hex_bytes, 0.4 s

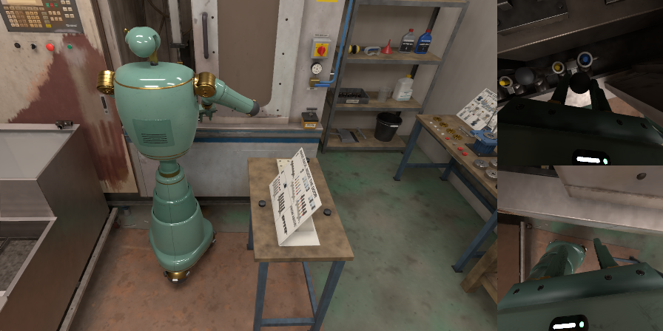R -246 965 1754, -13 94 31, 92 0 39, 50. L -396 900 1938, 14 94 31, 90 1 -43, 37. Base. Camera 1991, 2 61 80, 100 -3 0

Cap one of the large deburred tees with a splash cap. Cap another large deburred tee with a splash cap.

8008008008008008008C198A847989800800800FF8800800800
